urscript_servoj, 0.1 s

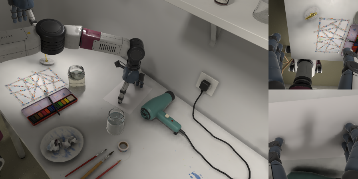R joints 117 2 -76 41 -101 80 126, 763 -468 754, 1 0 -100, 98 21 1, 126, tips 0 -76 143, 23 72 145, 0 72 145, -23 72 146. L joints 147 7 84 94 119 86 -6, 527 -56 972, 0 0 -100, 0 -100 0, 126, tips 0 76 145, 23 -74 147, 0 -74 147, -23 -74 147. Torso joints 68. Camera 174 -947 1481, 58 45 -68, 69 -71 13
servoj([2.0481, 0.0282, -1.3182, 0.7237, -1.7561, 1.3979, 2.1920]) # right
rq_move(0) # right
set_thumb([0.000, -0.076, 0.143]) # right
set_index([0.023, 0.072, 0.145]) # right
set_middle([0.000, 0.072, 0.145]) # right
set_ring([-0.023, 0.072, 0.146]) # right
servoj([2.5708, 0.1295, 1.4595, 1.6390, 2.0856, 1.5032, -0.1077]) # left
rq_move(0) # left
set_thumb([0.000, 0.076, 0.145]) # left
set_index([0.023, -0.074, 0.147]) # left
set_middle([0.000, -0.074, 0.147]) # left
set_ring([-0.023, -0.074, 0.147]) # left
set_torso([0.068])

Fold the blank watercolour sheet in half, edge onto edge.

servoj([2.0344, 0.0334, -1.3119, 0.7146, -1.7516, 1.3890, 2.1953]) # right
rq_move(22) # right
set_thumb([0.000, -0.058, 0.148]) # right
set_index([0.023, 0.061, 0.148]) # right
set_middle([0.000, 0.061, 0.148]) # right
set_ring([-0.023, 0.062, 0.148]) # right
servoj([2.5754, 0.1257, 1.4619, 1.6322, 2.0869, 1.5079, -0.1092]) # left
set_torso([0.066])
